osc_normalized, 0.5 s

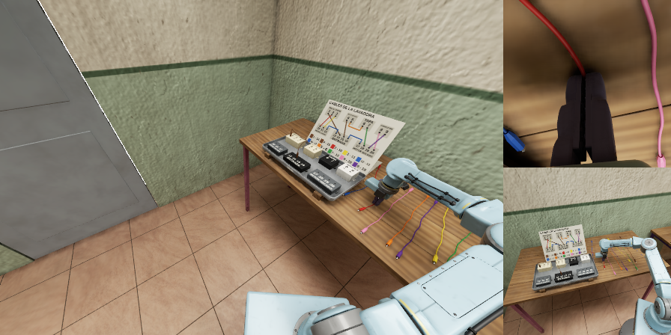R 531 -341 16, 0 0 -100, -87 -48 0, 1. Base. Camera 25 190 620, 76 5 -65, 6 -100 0

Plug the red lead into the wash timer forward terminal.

[0.000, 0.004, 0.000, 0.000, 0.000, 0.000, 0.55, 0.000, 0.000, 0.000]
